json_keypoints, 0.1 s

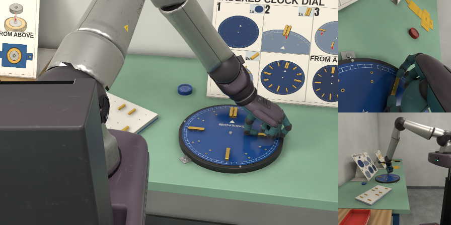R 472 -375 14, 0 0 -100, -18 -98 0, 23, tips 16 21 107, 17 73 108, 6 45 63, -10 42 56, -22 41 51. Base. Camera -539 -171 812, 82 3 -58, 2 -100 -2
{"arm": {"points": [471.6, -375.2, 134.3, 475.6, -354.3, 14.3, 467.8, -396.7, 14.4], "thumb": [16.0, 20.7, 106.7], "index": [16.5, 72.9, 107.6], "middle": [6.5, 44.7, 62.8], "ring": [-10.3, 42.1, 56.2], "little": [-21.8, 41.2, 51.0]}, "base": [0.0, 0.0, 0.000]}

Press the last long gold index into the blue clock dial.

{"arm": {"points": [471.8, -375.1, 139.7, 476.0, -352.5, 19.6, 467.6, -398.2, 19.7], "thumb": [15.0, 17.7, 107.1], "index": [16.5, 75.9, 107.5], "middle": [6.5, 44.8, 62.8], "ring": [-10.5, 42.3, 56.1], "little": [-21.1, 40.4, 51.6]}, "base": [-0.1, 0.2, 0.000]}
